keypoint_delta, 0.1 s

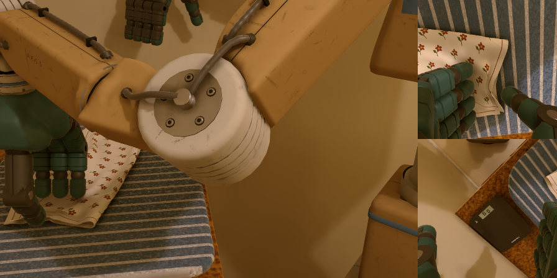R -94 249 1072, 0 100 0, -62 0 -78, 156, tips 0 -96 181, 43 93 184, 14 93 184, -14 93 184, -43 93 184. L -260 393 570, 0 100 1, -3 1 -100, 41, tips 0 35 180, 43 -31 184, 14 -31 184, -14 -31 184, -43 -31 184. Camera 515, -1 46 89, 100 1 0

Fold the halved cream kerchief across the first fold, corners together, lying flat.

R500500500500500500500500500 L500498495500501496501500505t500502500i500498500m500498500r500498500l500498500
